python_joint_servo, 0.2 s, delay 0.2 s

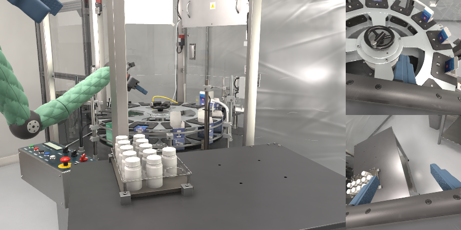R joints 4 48 15 142 -124 87 29, 585 -386 469, 72 23 -66, 17 -97 -15, 110. L joints 10 15 51 98 25 -66 154, 627 852 177, 73 35 -58, 43 -90 0, 0. Torso joints 941. Camera 737 -814 422, 2 98 -22, 100 -2 0
right.servo_j([0.071, 0.844, 0.267, 2.485, -2.160, 1.521, 0.503])
right.gripper.move(0.110)
left.servo_j([0.181, 0.259, 0.895, 1.704, 0.434, -1.154, 2.682])
left.gripper.move(0.000)
torso.move(0.941)

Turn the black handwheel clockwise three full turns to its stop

right.servo_j([0.069, 0.845, 0.272, 2.489, -2.157, 1.523, 0.504])
left.servo_j([0.431, 0.234, 1.027, 1.616, 0.082, -1.297, 2.691])
